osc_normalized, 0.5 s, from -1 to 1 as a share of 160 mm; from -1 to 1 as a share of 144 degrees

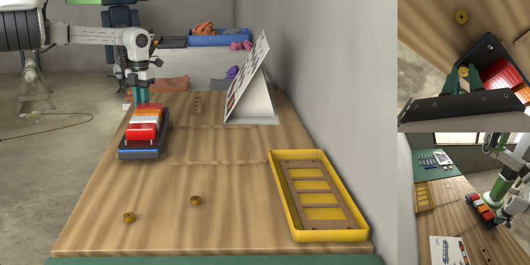R 419 539 73, 0 0 -100, 92 -40 0, 24. Base. Camera 937 -939 533, -20 92 -35, 98 20 -3

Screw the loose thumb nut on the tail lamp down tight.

[0.000, 0.000, 0.000, 0.000, -0.003, -0.001, 0.18, 0.000, 0.000, 0.000]
